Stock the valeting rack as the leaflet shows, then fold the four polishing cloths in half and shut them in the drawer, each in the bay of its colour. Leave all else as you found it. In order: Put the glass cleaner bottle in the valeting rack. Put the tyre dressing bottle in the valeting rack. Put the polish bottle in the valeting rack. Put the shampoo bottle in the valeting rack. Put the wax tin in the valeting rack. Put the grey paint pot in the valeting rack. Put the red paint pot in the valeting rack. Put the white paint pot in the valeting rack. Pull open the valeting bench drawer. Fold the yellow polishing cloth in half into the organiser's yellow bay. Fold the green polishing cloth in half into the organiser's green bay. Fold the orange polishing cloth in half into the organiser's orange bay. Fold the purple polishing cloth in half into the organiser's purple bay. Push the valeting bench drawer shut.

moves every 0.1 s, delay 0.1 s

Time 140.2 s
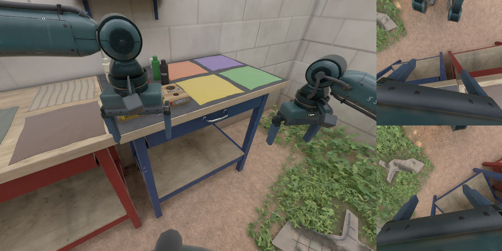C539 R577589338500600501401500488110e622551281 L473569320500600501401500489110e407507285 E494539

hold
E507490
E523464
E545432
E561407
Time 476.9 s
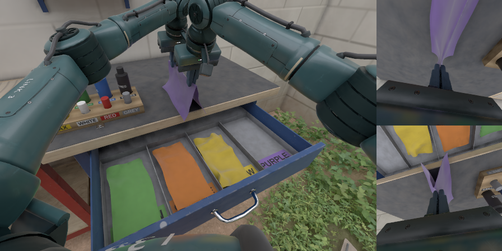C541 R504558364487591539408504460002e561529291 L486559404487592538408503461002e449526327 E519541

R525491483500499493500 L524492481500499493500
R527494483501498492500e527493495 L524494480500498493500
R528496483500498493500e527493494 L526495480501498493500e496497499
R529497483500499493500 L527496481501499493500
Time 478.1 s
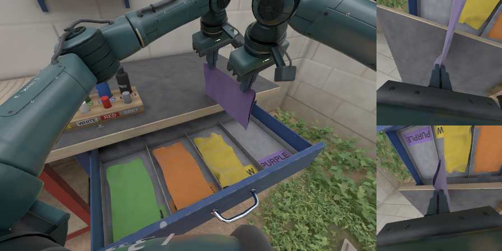C541 R540554346509590542414528458002e593527282 L521555386509591541413527459002e455527327 E519541

R532501489501500495500 L531501490502500495500
R532501489501500495500 L532502489502500495500
R533501490501500495500 L532502489502500495500
R533502491501500495500 L532503489501500495500
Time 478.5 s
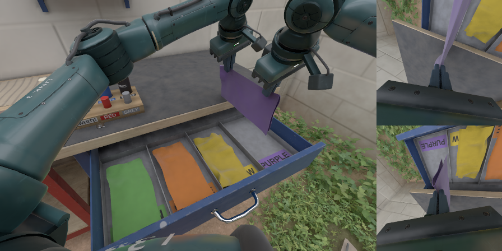C541 R556555341516588545416536459002e606528273 L537556381516588544416536460002e464527325 E519541

R533504492501500494500 L532504491501500495500
R532506495501500494500 L531507495502500494500
R530509499502500495500 L530509499502500494500e517503495
R528513502502501494500 L529513503502500494500
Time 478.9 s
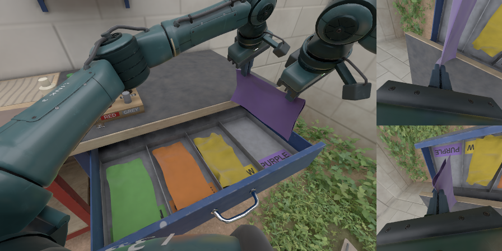C541 R568556339522586546419542459002e612529268 L549557378522586546418542461002e470529324 E519541

R528515505502501494500e511504488 L528516506502500494500
R527517507502500494500 L525519507502500494500
R527518508502500494500 L524519506503501494500
R523521507502501494500 L522520505503501494500
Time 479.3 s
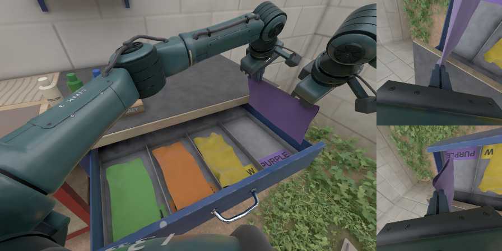C541 R580562341529582549423550461002e617531263 L561564380529583548422550462002e478532322 E519541

R519524507502501495500 L519523506502500495500
R513526506502500497500 L514526506501500497500
R509528505501500498500 L511529504
R507530504 L507531504501500499500
